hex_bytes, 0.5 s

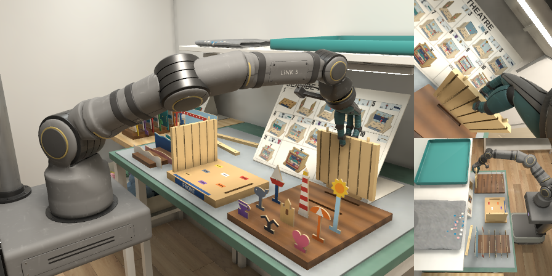R 330 267 831, 2 100 2, 81 -3 58, 7, tips 13 28 105, 18 48 105, 4 48 105. Base. Camera 445, -1 29 96, 100 2 0

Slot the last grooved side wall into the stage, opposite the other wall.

8A97B27308097ED965FFF800800800800800800800800800800800800
